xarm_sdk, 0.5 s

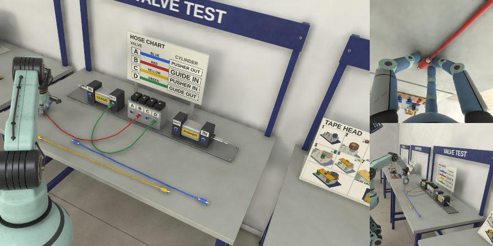R 477 498 17, 6 29 -95, -98 20 0, 20, tips 0 -34 147, 8 5 147, -10 6 147. Base. Camera -435 -690 1032, 74 30 -60, 45 -89 11
arm.set_servo_cartesian([477.0, 498.3, 16.7, 179.8, 17.3, -101.8])
arm.set_gripper_position(122)
arm.move_thumb(0.0, -33.7, 146.9)
arm.move_index(7.9, 4.8, 146.5)
arm.move_middle(-10.0, 6.3, 146.9)
base.move(0.0, 0.0, 0.0)

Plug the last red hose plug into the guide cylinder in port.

arm.set_servo_cartesian([477.0, 498.4, 16.5, 179.8, 17.3, -101.8])
arm.set_gripper_position(0)
arm.move_thumb(0.0, -10.3, 146.7)
arm.move_index(1.1, 0.3, 142.3)
arm.move_middle(-4.0, 2.3, 143.9)
base.move(0.2, 0.0, 0.0)
